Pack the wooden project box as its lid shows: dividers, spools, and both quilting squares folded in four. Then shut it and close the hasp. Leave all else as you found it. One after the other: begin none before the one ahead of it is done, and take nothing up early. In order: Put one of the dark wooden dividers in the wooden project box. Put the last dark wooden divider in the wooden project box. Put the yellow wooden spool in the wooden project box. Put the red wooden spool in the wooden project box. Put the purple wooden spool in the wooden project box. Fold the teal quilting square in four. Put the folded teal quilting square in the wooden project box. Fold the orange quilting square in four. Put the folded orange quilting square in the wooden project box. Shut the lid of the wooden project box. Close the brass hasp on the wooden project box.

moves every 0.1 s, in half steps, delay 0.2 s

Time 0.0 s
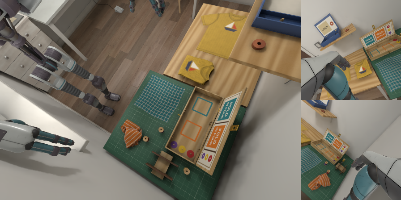C568 R399607262500600500594500467119t521487652i530630654m506630655e354489357 L475619407500600500406500533119t521514652i530370654m506370654e413627505

hold
L490510492500506500500t500497501i500503501m500504500
L477524480500516498500t500493501i500507501m500507500
L465540469498524498500t500490501i500510501m500510500
L455552463498532498500t500490500i500510500m500510500
L450556460498536498500t500490500i500509500m500511500
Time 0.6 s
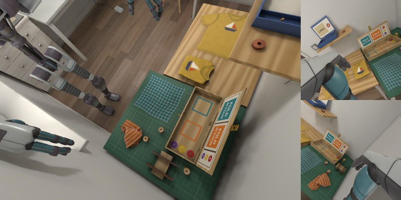C568 R399607262500600500594500467119t521487652i530630654m506630655e354489357 L471624403501600499410501543108t522506653i530378655m506377654e411629506

L448558458496536499500t500490500i500510500m500511500
L448556456496534499500t500489500i500510500m500511500
L448558456496536499500t500489500i500510500m500511500
L450558458496536499500t500489500i500510500m500511500
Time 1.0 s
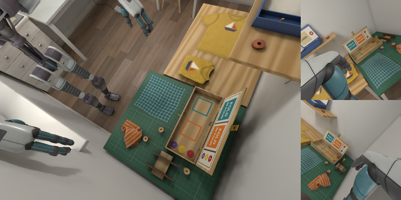C568 R399607262500600500594500467119t521487652i530630654m506630655e354489357 L460636394502600497424503564082t522493653i530391655m506391654e407636508

L450558458498536498500t500501500i500499500m500501500
L449558456498536498500t500493500i500505500m500502500
L449558456496536499500t500501500i500502500m500502500
L450558458496536501500t500496500i500504500m500505500
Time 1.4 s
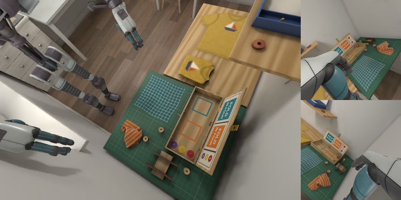C568 R399607262500600500594500467119t521487652i530630654m506630655e354489357 L449648385503600496443505582068t522486653i530397655m506398654e403642508

L448558458496534501500i500502500m500501500
L450556458498534498500t501486499i500509499m500503499
L452554459498534498500t500499500i500502500m500502500
L460544468498528498500t499500500i500501500m500501500
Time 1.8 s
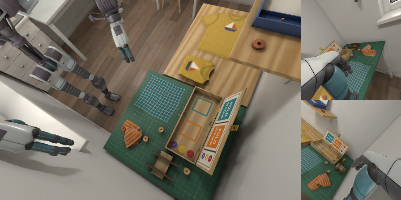C568 R399607262500600500594500467119t521487652i530630654m506630655e354489357 L438660375502600493466507594057t522480653i530404655m506402654e400649506

L470534476498520500500t499504500i500498500m500501500
L483518485498512500500
hold
L500502500
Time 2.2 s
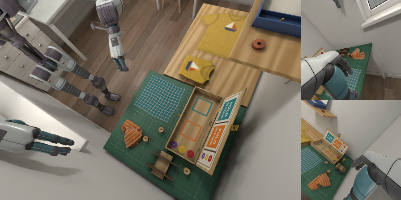C568 R399607262500600500594500467119t521487652i530630654m506630655e354489357 L432667370502600492482508598056t521480653i530404655m506404654e399652503

hold
hold
B500501500
B501503499
B503505498
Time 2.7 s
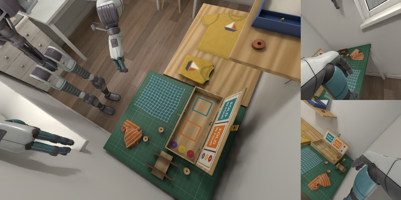C568 R399607262500600500594500467119t521487652i530630654m506630655e354489357 L432668370502600491482509598056t521480653i530404655m506404654e399652503

B504508496
B505512495
B507515494
B508517493
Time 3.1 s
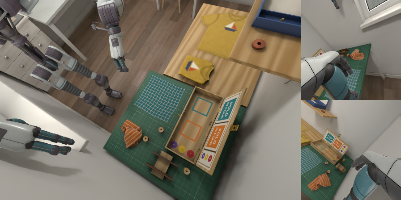C568 R400607263500600500594500466119t521487652i530630654m506630655e356489359 L433667371502600492483509598056t521480653i530404655m506404654e402652505

B509520492
B510522491
B512524491
B513527490
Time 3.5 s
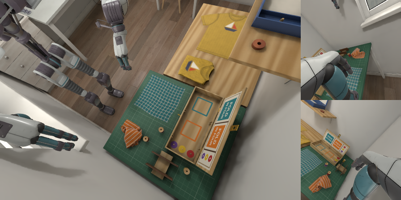C568 R403607267500600500593500464119t521487652i530630654m506630655e361489364 L439667374501600491485509598056t521480653i530404655m506404654e411652508

B514529488
B514531487
B515533487
B516535487
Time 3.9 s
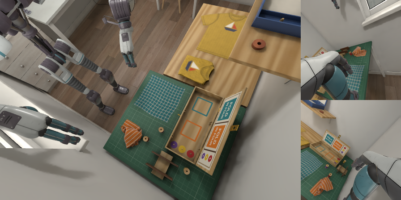C568 R408607272500600500592500461119t521487652i530630654m506630655e369489371 L447668378501600491488509599056t521480653i530404655m506404654e424652514

B517536486
B518537485
B518538484
B519539484
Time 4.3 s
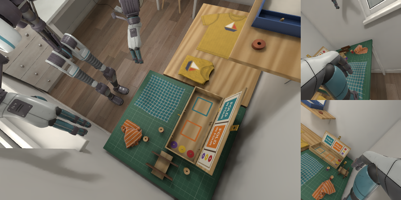C568 R414607279500600500590500457119t521487652i530630654m506630655e380489380 L458667383501600491492509599056t521480653i530404655m506404654e441652520

B519540484
B519540484
B519540484
B520541484
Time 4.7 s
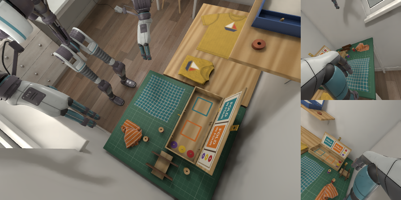C568 R422607286500600500588500453119t521487652i530630654m506630655e393489389 L470667388500600491497509600056t521480653i530404655m506404654e460652525

B520541483
B519540483
B519540484
B518539485
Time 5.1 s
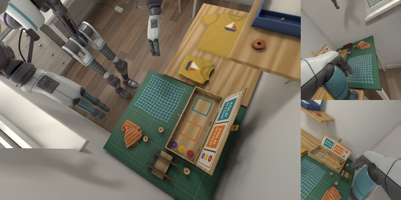C568 R430607293500600500586500449119t521487652i530630654m506630655e406489397 L483668393500600491502509600056t521480653i530404655m506404654e479652530

B518538485
B517537485
B517536485
B516534486
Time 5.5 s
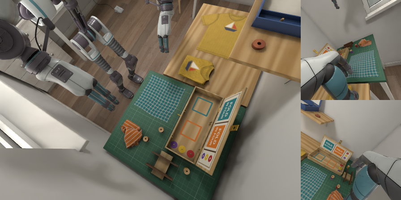C568 R438607300500600500583500445119t521487652i530630654m506630655e418489404 L496667397499600491506509599056t521480653i530404655m506404654e498652534

B516532487
B515531488
B513529489
B512527490
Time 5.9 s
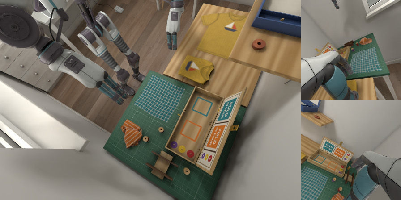C568 R445607305500600500581500442119t521487652i530630654m506630655e430489410 L507668400499600491510509599056t521480653i530404655m506404654e514652537

B511524490
B510522491
B509519492
B508516493
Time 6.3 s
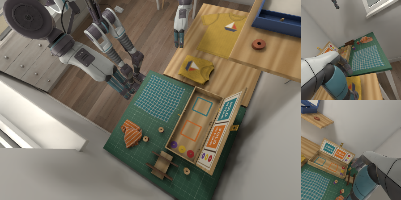C568 R451606309500600500579500439119t521487652i530630654m506630655e438489414 L515668402499600491513509599056t521480653i530404655m506404654e526652539

B507514494
B505511496
B504508497
B502505498
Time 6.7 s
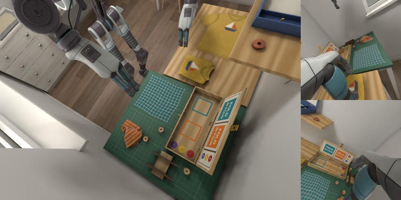C568 R455607311500600500578500438119t521487652i530630654m506630655e443489416 L521668402499600491515509598056t521480653i530404655m506404654e534652539

hold
hold
hold
hold
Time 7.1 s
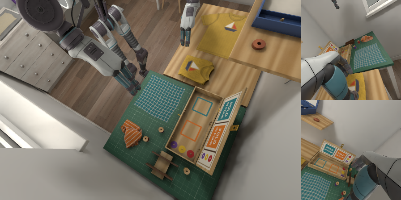C568 R456607312500600500578500437119t521487652i530630654m506630655e444489417 L522668403499600491515509598056t521480653i530404655m506404654e535652539

hold
hold
R508516482500504500500t500502501i500498501m500497500e477488468
R514532462502508500500t500506501i500494501m500494500e455478434
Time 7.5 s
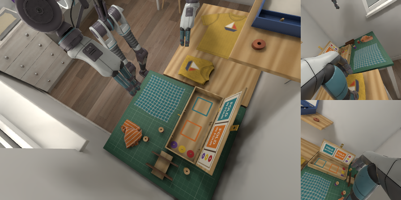C568 R455607312500600500578500437119t521487652i530630654m506630655e444489417 L522668403499600491515509598056t521480653i530404655m506404654e535652539

R520550440502512498500t500509501i500491501m500491500e440480401
R527560427501514496500t500510501i500490500m500490500e456500393
R533568423501514496500t500510500i500491500m500489500e497530402
R534568423502514498500t500510500i500491500m500489500e529550418
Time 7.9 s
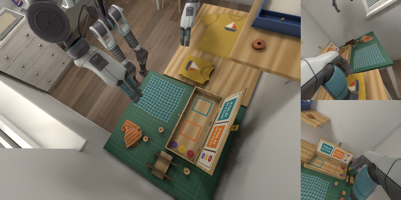C568 R459614303500600501574500432107t522494653i530621655m506622654e434486399 L522667403499600491515509598056t521480653i530404655m506404654e535652539

R537564424500516498500t500510500i500490500m500489500
R537564424500516498500t500511500i500489500m500490500
R533566423499516496500t500511500i500489500m500490500
R530568422499516496500t500510500i500490500m500490500
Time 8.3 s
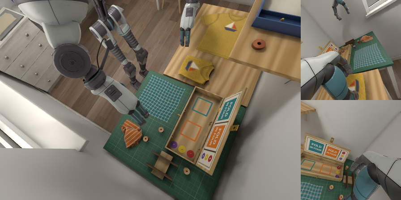C568 R466628287502600503566501425081t522507653i530608655m506608654e441498382 L522668403499600491515509598056t521480653i530404655m506404654e535652539

R532568421499516496500t500503500i500496500m500495500
R534568423499516496500t500502500i500497500m500496500
R536568423499516496500t500502500
R535566425499516496500t500499500m500499500e534586450
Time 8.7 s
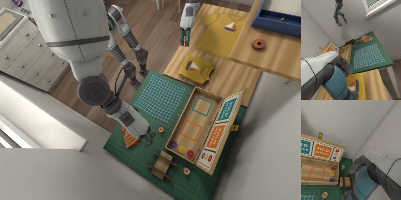C568 R472642270504600504557500418061t522517653i530598655m506598655e447513369 L522667403499600491515509598056t521480653i530404655m506404654e535652539

R531562428500514498500t500506499i500495499m500497499e538588459
R529556434500514498500t500501500i500499500m500499500e539590471 Le500504500
R522548450500510498500t500503500i500498500m500499500e533574481
R517526466497506497500t500499500i500502500m500501500e515544486
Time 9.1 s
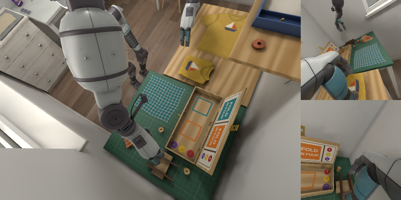C568 R479656255506600504547501412055t522520653i530594654m506595654e454531359 L522668403499600491515509598056t521480653i530404655m506404654e535653539

R509512484e504520491
hold
hold
hold
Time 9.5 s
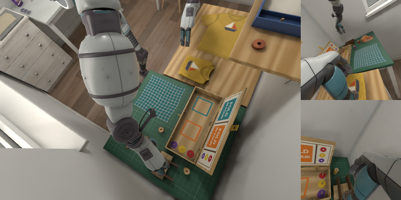C568 R481662249508600504544500410056t522520653i530596654m506596654e456537357 L522668403499600492515509598056t521480653i530404655m506404654e535653539

hold
R500502500e526522517
Re550544534
Re560560540
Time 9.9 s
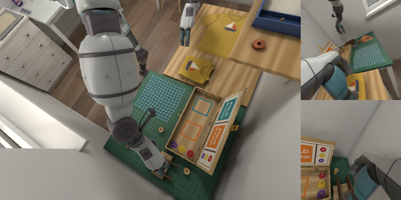C568 R481661249508600503544500410056t522519653i530596654m506596654e458538358 L522668403499600491515509598056t521480653i530404655m506404654e535653539

Re556564539
Re551566538
Re546570535
Re542574532
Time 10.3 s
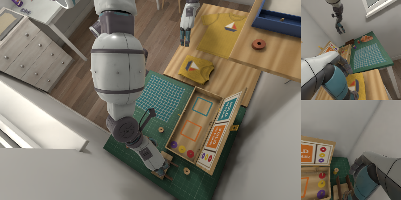C568 R481661249508600503544500410056t522519653i530596654m506596654e469551366 L522667403499600491515509598056t521480653i530404655m506404654e535652539

R500500500500502500500e537574531
Re533578528
Re528582525
Re521580522
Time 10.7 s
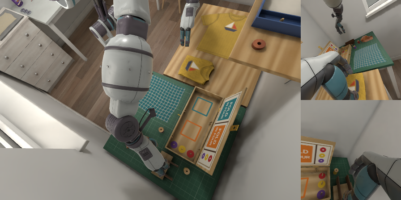C568 R481661249508600504543500410056t522519653i530596654m506596654e477567373 L522668403499600492515509598056t521480653i530404655m506404654e535653539

R500502500500500500500e516582519
R500504500e512584518
Re507586513
Re503584512
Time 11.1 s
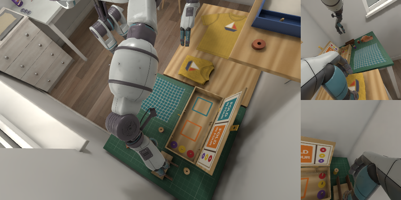C568 R481661249507600504544500410056t522519653i530596654m506596654e481583377 L522668403499600491515509598056t521480653i530404655m506404654e535653539

Re498584509
Re493584506
Re488584503
R498504498e484584501
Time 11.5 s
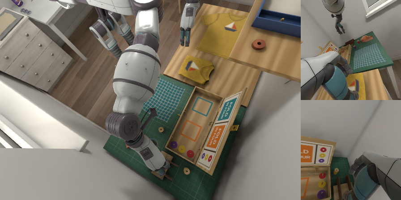C568 R482661249507600504544500410056t522519653i530596654m506596654e481601380 L522668403499600491515509598056t521480653i530404655m506404654e535653539

Re479582498
Re474580495
Re470580492
Re467578491
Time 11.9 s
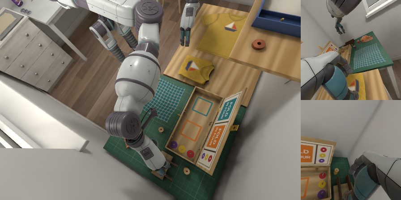C568 R482661249507600503544500410056t522519653i530596654m506596654e477618380 L522667403499600491515509598056t521480653i530404655m506404654e535652539

R496502499e463576488
Re458574485
R498502498e466552487
Re484524491
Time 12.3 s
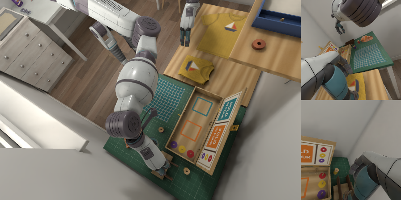C568 R482661249507600503544500410056t522519653i530596654m506596654e470634378 L522668403499600491515509598056t521480653i530404655m506404654e535652539

hold
hold
hold
hold
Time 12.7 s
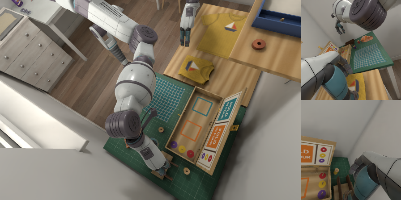C568 R482661249507600503544500410056t522519653i530596654m506596654e468637377 L522668403499600491515509598056t521480653i530404655m506404654e535653539

Re484520493
Re464546485
Re450562478
Re444562475
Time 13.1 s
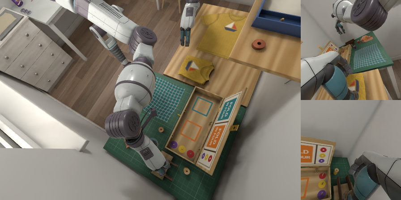C568 R481661249507600503543500410056t522519653i530596654m506596654e464641376 L522667403499600491515509598056t521480653i530404655m506404654e535652539

R498500500502500498500e439558472
Re434552469
Re432550468
R500502500e429546466
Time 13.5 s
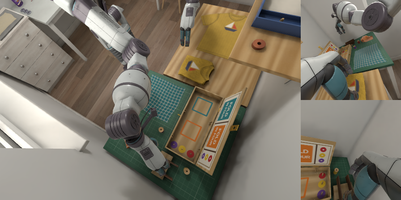C568 R481661249507600503543500410056t522519653i530596654m506596654e452654371 L522667403499600491515509598056t521480653i530404655m506404654e535653539

Re427540465
Re426534463
Re424528461
Re422524460
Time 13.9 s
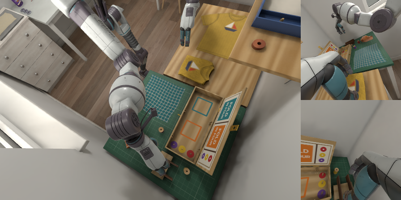C568 R481661249507600503543500410056t522519653i530596654m506596654e437662363 L522667403499600491515509598056t521480653i530404655m506404654e535652539

Re430516462
hold
R500502500
hold
